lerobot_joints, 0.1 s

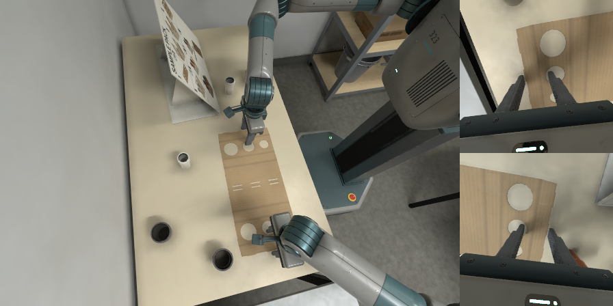R joints 83 17 -96 94 -98 83 -105, 595 -17 12, 0 -1 -100, 4 -100 1, 56. L joints 76 58 -86 103 -100 84 -132, 579 369 12, 0 1 -100, 4 -100 -1, 55. Torso joints 660. Camera 765 365 779, -12 -38 -92, -99 15 6
{"right_j1.pos": 83.2, "right_j2.pos": 17.0, "right_j3.pos": -96.2, "right_j4.pos": 93.5, "right_j5.pos": -97.5, "right_j6.pos": 82.6, "right_j7.pos": -105.1, "right_grip.pos": 44, "left_j1.pos": 76.0, "left_j2.pos": 57.5, "left_j3.pos": -86.3, "left_j4.pos": 103.3, "left_j5.pos": -99.7, "left_j6.pos": 84.1, "left_j7.pos": -131.8, "left_grip.pos": 43, "t1.pos": 659.9}

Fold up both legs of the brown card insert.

{"right_j1.pos": 83.3, "right_j2.pos": 17.7, "right_j3.pos": -96.2, "right_j4.pos": 93.9, "right_j5.pos": -97.5, "right_j6.pos": 82.7, "right_j7.pos": -105.4, "right_grip.pos": 43, "left_j1.pos": 76.1, "left_j2.pos": 57.8, "left_j3.pos": -86.4, "left_j4.pos": 103.3, "left_j5.pos": -100.1, "left_j6.pos": 84.3, "left_j7.pos": -131.9, "left_grip.pos": 43, "t1.pos": 659.6}
